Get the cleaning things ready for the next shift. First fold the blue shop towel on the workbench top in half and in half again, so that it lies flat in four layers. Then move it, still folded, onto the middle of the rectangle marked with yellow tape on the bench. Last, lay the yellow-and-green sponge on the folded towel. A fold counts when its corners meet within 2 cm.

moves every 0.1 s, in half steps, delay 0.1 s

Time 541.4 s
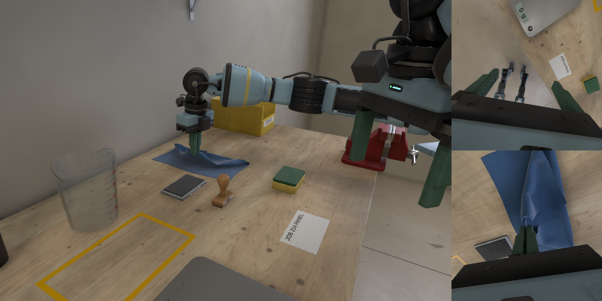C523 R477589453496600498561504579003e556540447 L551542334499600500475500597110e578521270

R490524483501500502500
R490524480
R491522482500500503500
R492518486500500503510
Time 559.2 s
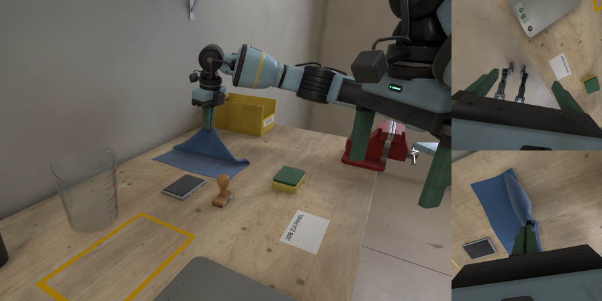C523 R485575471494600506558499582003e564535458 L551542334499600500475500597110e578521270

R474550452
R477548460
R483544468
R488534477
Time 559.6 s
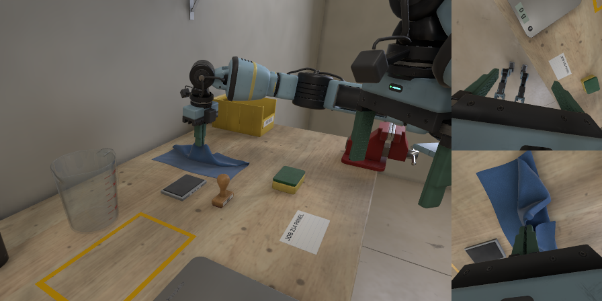C523 R480586461494600506558499581003e560538453 L551542333499600500475500597110e578521270

R493518488
R498506497
hold
hold
hold
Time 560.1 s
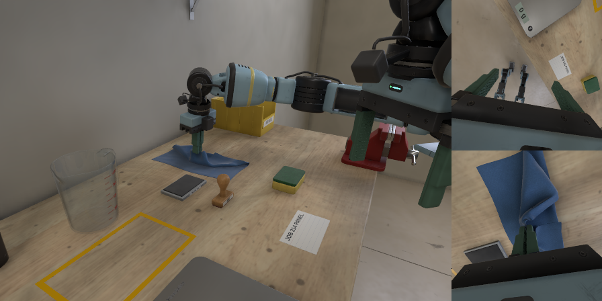C523 R478589459494600505558499581003e558540451 L551542333499600500475500597110e578521270

R506484508
R510468517
R514454529
R520450537
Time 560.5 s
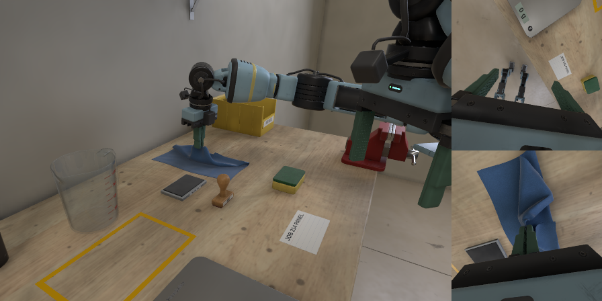C523 R480585461494600505558499582003e559539452 L551542334499600500475500597110e578521270

R526452548
R528460554
R528472554
R528484551
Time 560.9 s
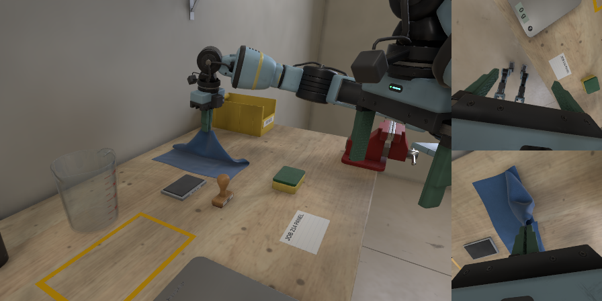C523 R485575472494600505558499582003e563535457 L551542334499600500475500597110e578521270

R525492546
R518498534
R502504503
R485512474
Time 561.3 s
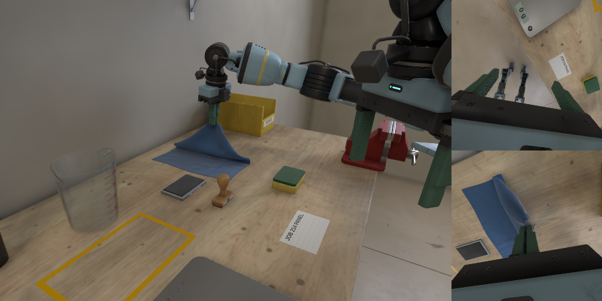C523 R490573480494600505558499581003e567534461 L551542334499600500475500597110e578521270

R476520458
R474530452
R475538454
R478540457
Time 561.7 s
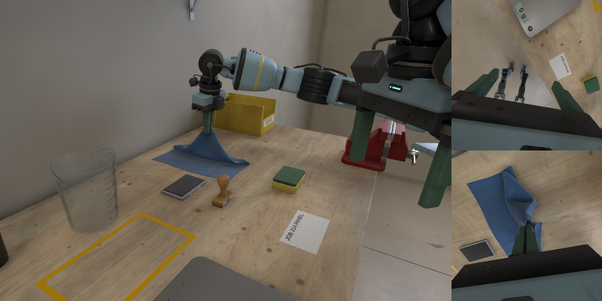C523 R485579471494600506558499582003e564536458 L551542334499600500475500597110e578521270

R480540460
R481538464
R484532472
R489526478
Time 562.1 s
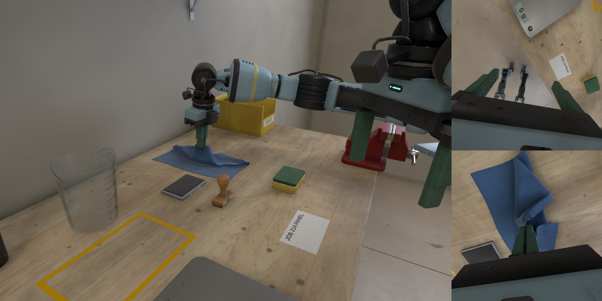C523 R481587463494600506558499581003e561539454 L551542333499600500475500597110e578521270

R494514489
hold
R500500500
hold
R500496500
R504480505
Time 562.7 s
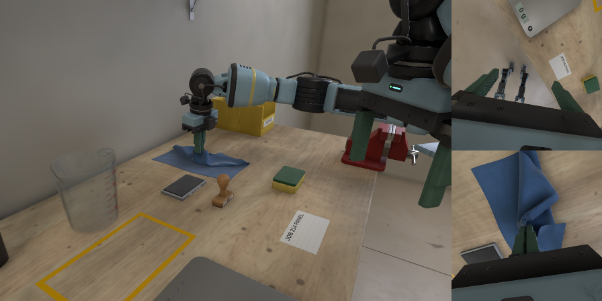C523 R480590461494600505558499581003e560541453 L551542333499600500475500597110e578521270

R507462512
R511444522
R516434528
R519434536
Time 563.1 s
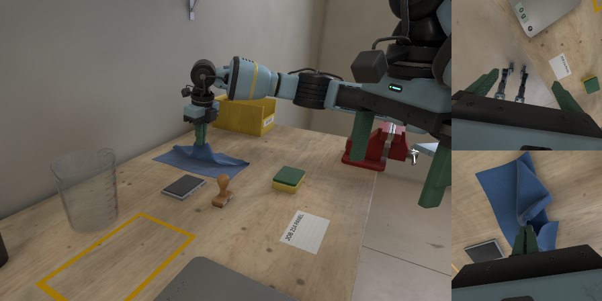C523 R481582463494600505558499582003e560538454 L551542333499600500475500597110e578521270

R522440543
R524454549
R527464552
R525476546
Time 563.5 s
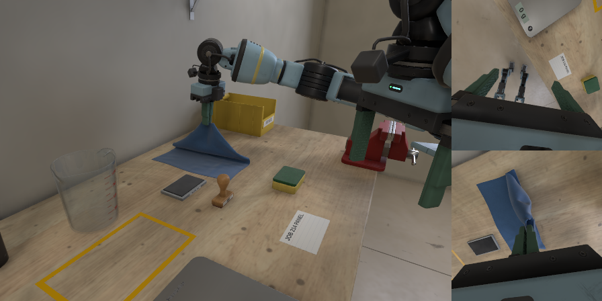C523 R486569472494600505558499582003e563532456 L551542333499600500475500597110e578521270

R518490534
R502510503
R488528477
R477542460
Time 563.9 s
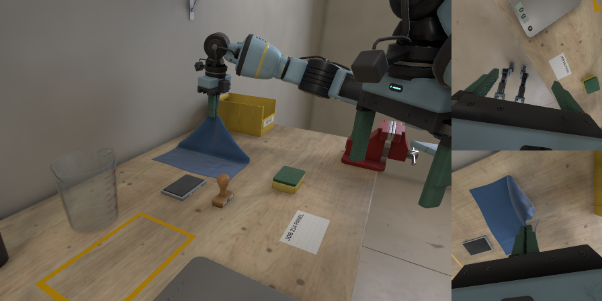C523 R489567479494600505558499582003e565532459 L551542334499600500475500597110e578521270

R475548454
R474552449
R475550454
R478548457
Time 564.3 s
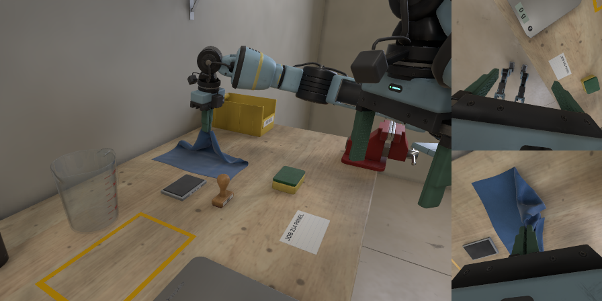C523 R485576471494600506558499581003e563536457 L551542334499600500475500597110e578521270

R478546461
R483540468
R486530475
R492516486
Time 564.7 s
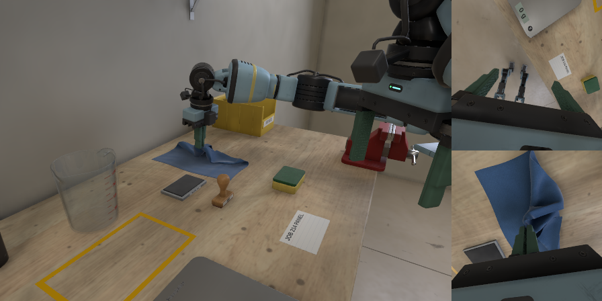C523 R480587461494600506558499581003e559540453 L551542333499600500475500597110e578521270

hold
hold
hold
hold
R494500489
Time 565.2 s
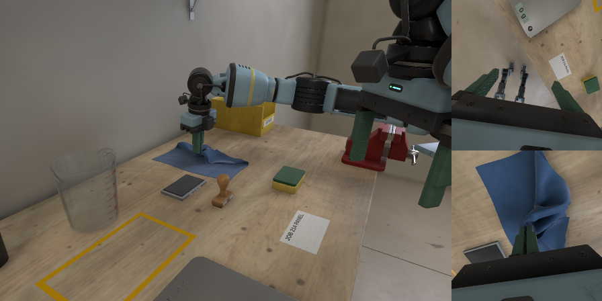C523 R479589459494600505558499581003e559541451 L551542333499600500475500597110e578521270

R488502477
R485508474
R488512477
R491514482
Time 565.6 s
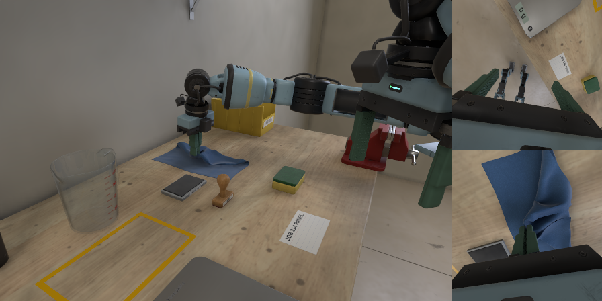C523 R477590455494600505558499581003e557541449 L551542333499600500475500597110e578521270

R494514485
R496510491
hold
hold
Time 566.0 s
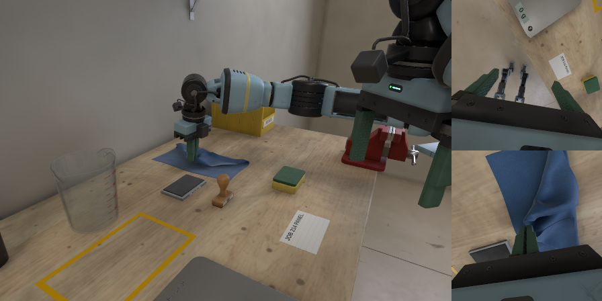C523 R475593452494600505558499581003e555542446 L551542333499600500475500597110e578521270

hold
R500506500
R499514498
R499516498
R499514498500500500510
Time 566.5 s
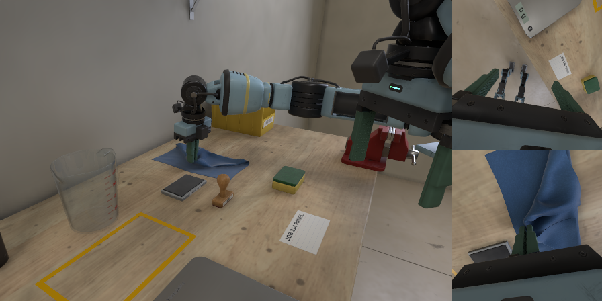C523 R475594452494600505558499581003e555543446 L551542333499600500475500597110e578521270

R499508498
hold
hold
R500500500500500500511
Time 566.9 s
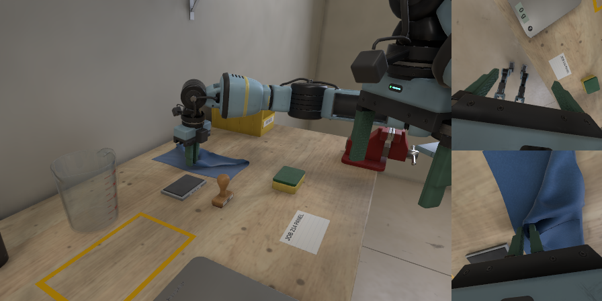C523 R475596451494600505558499581013e555544446 L551542333499600500475500597110e578521270

R500498500
R500498500500500500504
R500494500
R500488500
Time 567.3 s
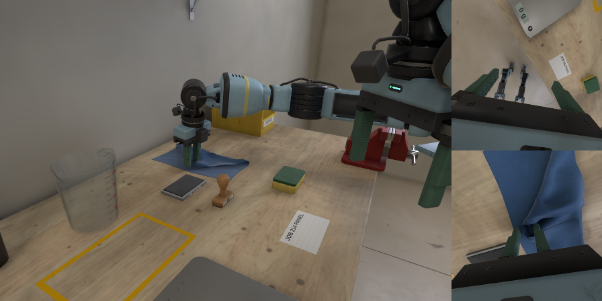C523 R475596451494600505558499581028e555544446 L551542334499600500475500597110e578521270

R500472500
R501458502498502501500
R504454509498514501500
R506460518498526501504
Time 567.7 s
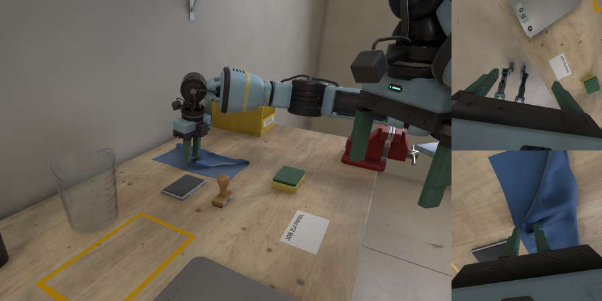C523 R475590452494600505558500581028e555541446 L551542333499600500475500597110e578521270

R507474522497532502500
R507484522496534501500
R507490522496536501500
R507492522497536502503
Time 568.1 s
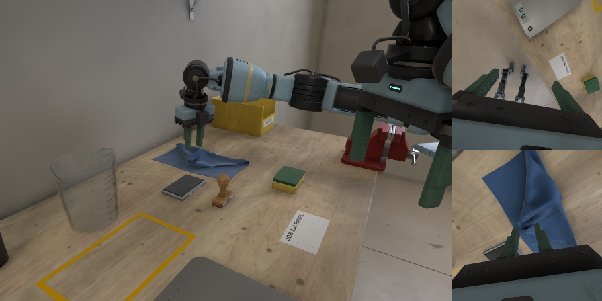C523 R476584456494600504575502566032e556538447 L551542334499600500475500597110e578521270

R509494526497536502500
R508496524497534502500
R508498524497534502500
R510502527497534502500
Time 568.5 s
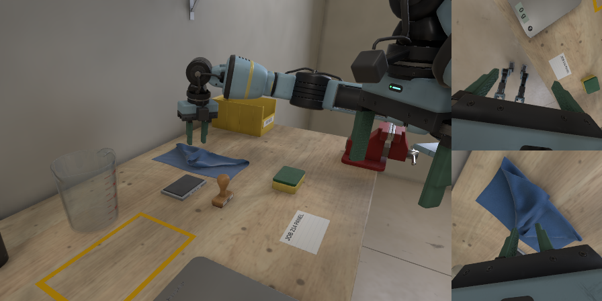C523 R478582461493600503590505543035e557538449 L551542334499600500475500597110e578521270

R512506529497534502500
R510508527497534502500
R510508527498534501500
R510510527498534501500
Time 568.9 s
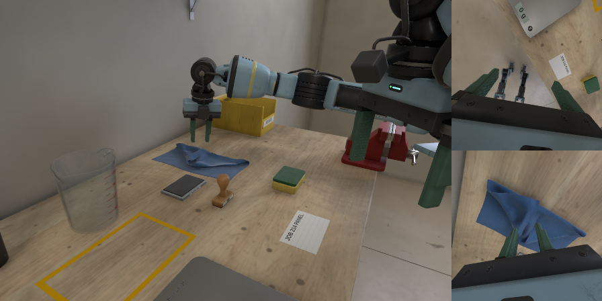C523 R480583467492600502598507518035e560539453 L551542334499600500475500597110e578521270

R510512530497534502500
R509510528497530502500
R508506521498524501500
R505504514500516500500
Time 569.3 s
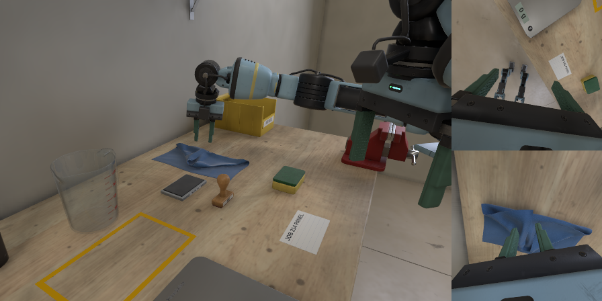C523 R482586473492600502599508493035e561540455 L551542334499600500475500597110e578521270

R503504508500508500500
R501502502
hold
hold
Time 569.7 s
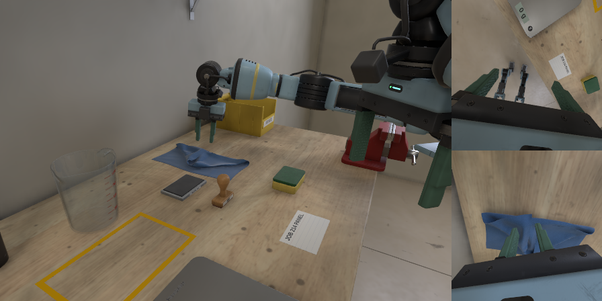C523 R483586475492600503599508485035e562540456 L551542333499600500475500597110e578521270

R502516503
R505534506499500498500
R505540506
R502536503499500498500
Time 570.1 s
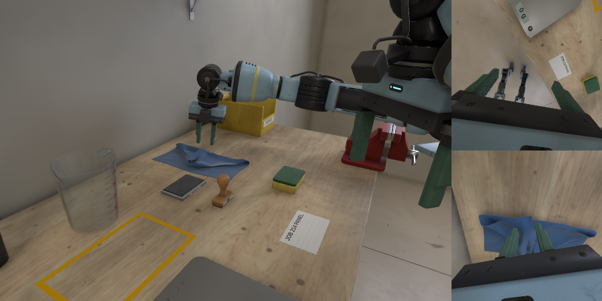C523 R484590476493600502599508485035e562541456 L551542333499600500475500597110e578521270

R503530500
R502524499
R501514502
hold
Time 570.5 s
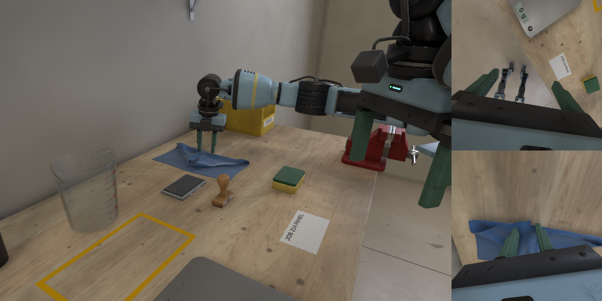C523 R484597476493600502599507485035e563544457 L551542333499600500475500597110e578521270

hold
hold
R496500501500500500492
R493500500500500500490
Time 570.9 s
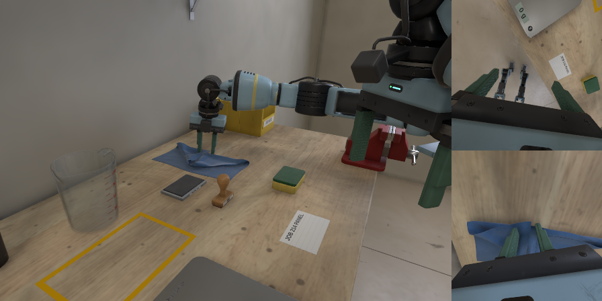C523 R484597477493600502599507485035e563545457 L551542333499600500475500597110e578521270

R492500499500500500490
R491500502500500500490
R491500502
R491500502500500500493
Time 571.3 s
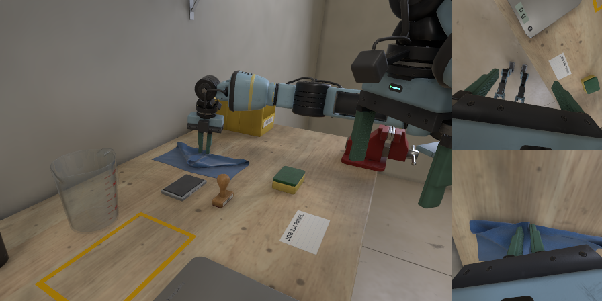C523 R482597477493600502599507485015e560544453 L551542334499600500475500597110e578521270

R491500502
R491500502502500499495
hold
R497500500
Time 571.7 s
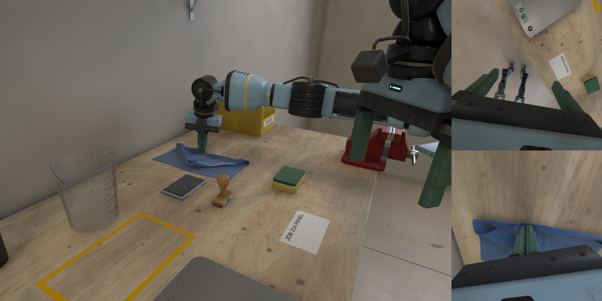C523 R481597477494600502599506485002e556543447 L551542334499600500475500597110e578521270

R498500501
hold
hold
hold
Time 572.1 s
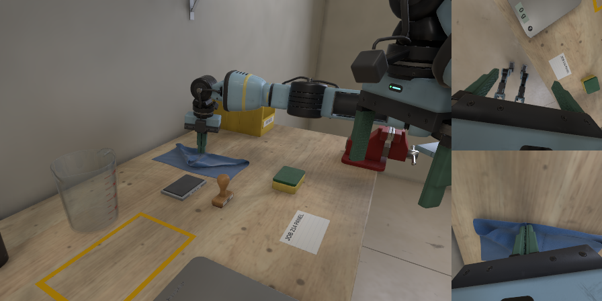C523 R480597477494600502599506485002e554543445 L551542333499600500475500597110e578521270

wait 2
R494480499504496505500
R488458497508490511500
R482446493511484514500
R474444489514478515500
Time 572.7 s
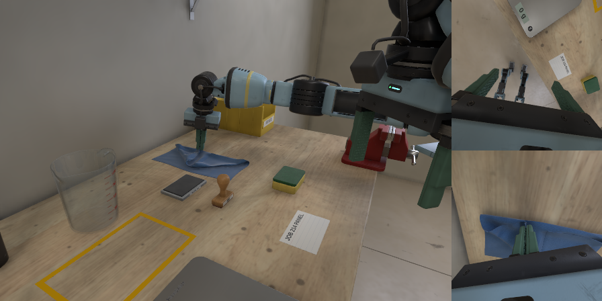C523 R479593477490599505599511489002e558542451 L551542333499600500475500597110e578521270

R465452484515474514500
R460462483517472512500e494480492
R455468484517472512500
R458474484517472512500
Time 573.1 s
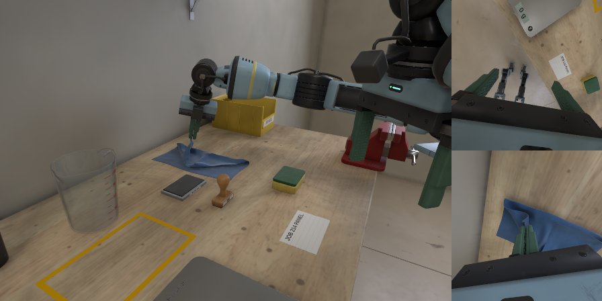C523 R472582474478597513597521509002e559538452 L551542333499600500475500597110e578521270

R458486484518472511500
R458492487520472510500
R460502487519474508500
R463512488520474510500
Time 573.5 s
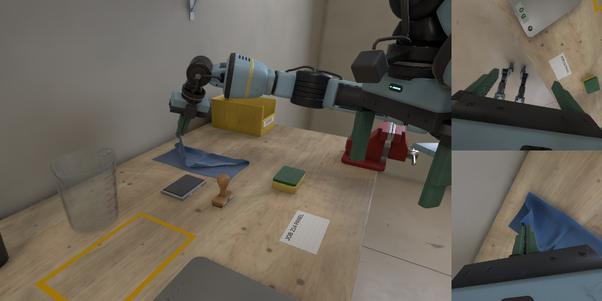C523 R463578470467592520591526533002e557537449 L551542334499600500475500597110e578521270

R463520488520474510500
R463526488522476509500
R462532486522476509500
R463538488522476509500
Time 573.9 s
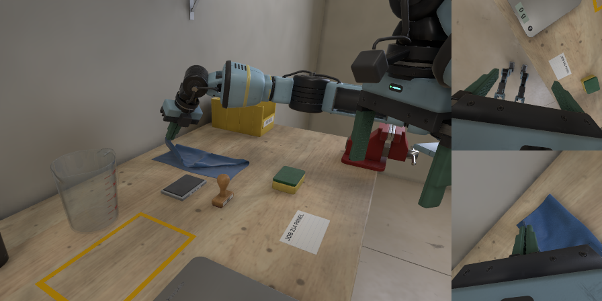C523 R455582468456586527581525553002e555540447 L551542334499600500475500597110e578521270

R467542490520480510500
R474540492514486509500
R479534496509492508500
R485526496506496508500
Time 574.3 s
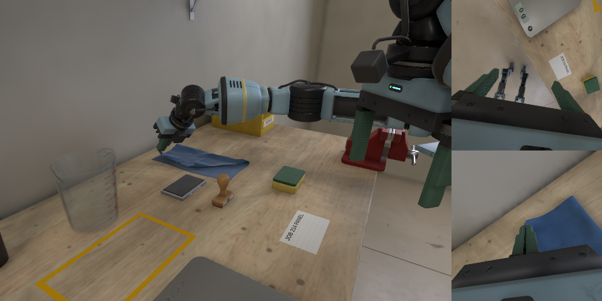C523 R448591465446578531571521568002e554545444 L551542334499600500475500597110e578521270

R492516496
hold
R500500500
hold
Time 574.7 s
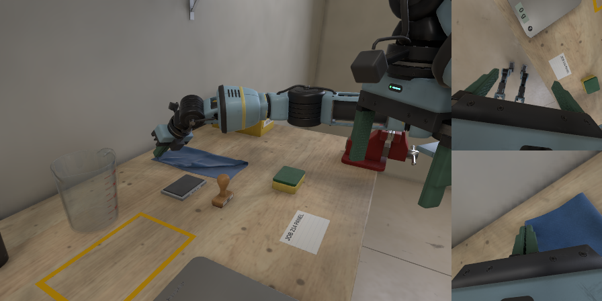C523 R445595465443575533569522569002e554547443 L551542333499600500475500597110e578521270

R500500500500500500510
hold
hold
hold
R500500500500500500511
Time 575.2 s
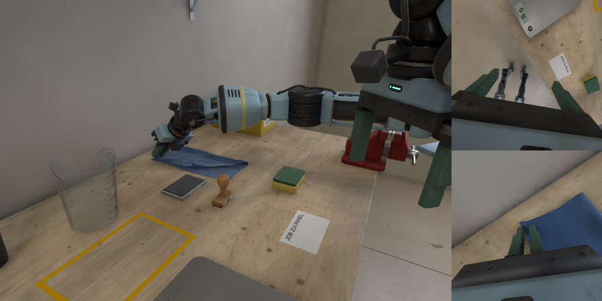C523 R445595465443575533569522569012e554547443 L551542333499600500475500597110e578521270

hold
R499500498
R495500496
R492500493
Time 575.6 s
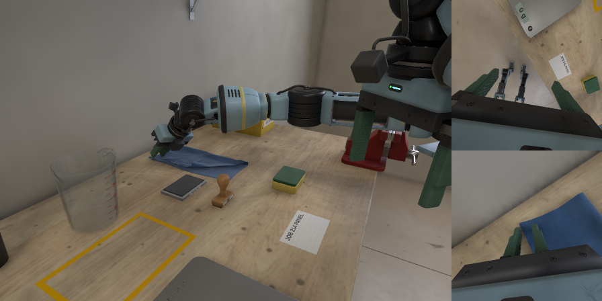C523 R445595465443575533569522569023e553547443 L551542334499600500475500597110e578521270

R486496488502500506500
R481488482504500512500
R488466481502502509500
R502446489496506501503
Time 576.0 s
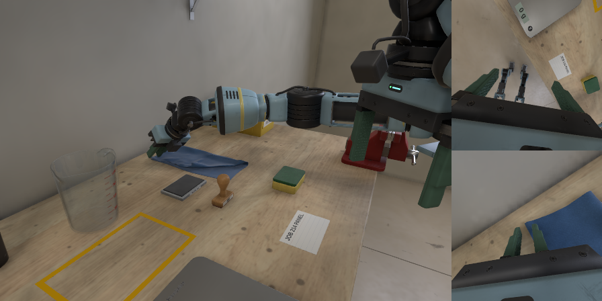C523 R443594462440572534568524570023e552547441 L551542334499600500475500597110e578521270

R519452498486514495500
R532470503481522492500
R538484507478526491500
R538490507478526491504
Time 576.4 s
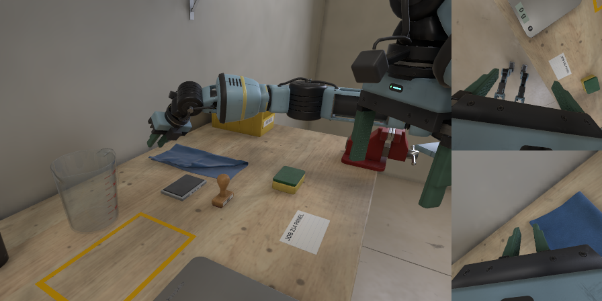C523 R446584461445577533575528560026e553542443 L551542333499600500475500597110e578521270

R536492505478526491500
R536492505477528492500
R538492507477528492500
R538492507478528491504
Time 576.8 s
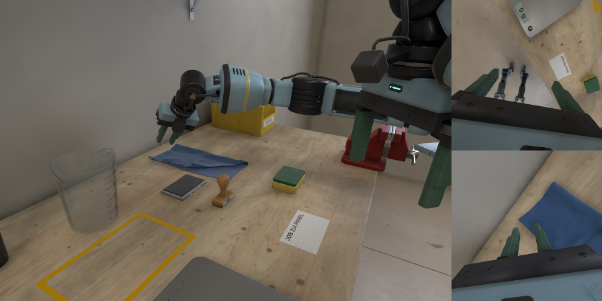C523 R454582462456585530587531539030e555540446 L551542333499600500475500597110e578521270

R536494505480528493500
R538496507480528493500
R536496508478528491500
R536498508481530492500
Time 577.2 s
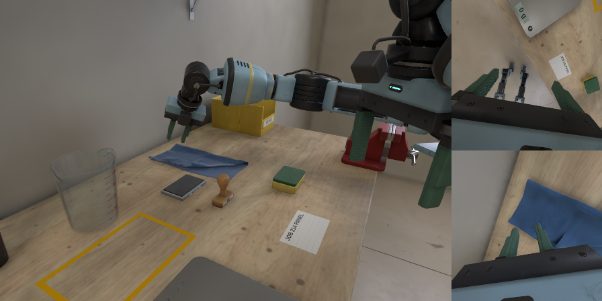C523 R462581463467591523594530514034e557538449 L551542333499600500475500597110e578521270

R536500508483530490500
R536504508484530492500
R535506506484530492500
R534508509486532491503
